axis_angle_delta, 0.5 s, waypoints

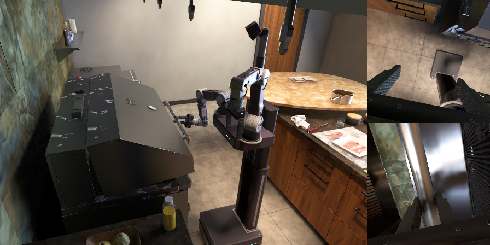R 373 -424 1116, 96 0 27, 27 0 -96, 29. L 261 332 1407, 0 0 -100, 0 -100 0, 110. Camera 855 1370 2082, -26 -84 -47, -96 29 1

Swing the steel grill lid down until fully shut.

right position: 0.5 -0.1 -1.4; rotation: 0.04 1.00 -0.01 0.7; gripper: 2.5
left position: 0.0 -0.1 0.0; rotation: -0.06 0.99 -0.10 0.1
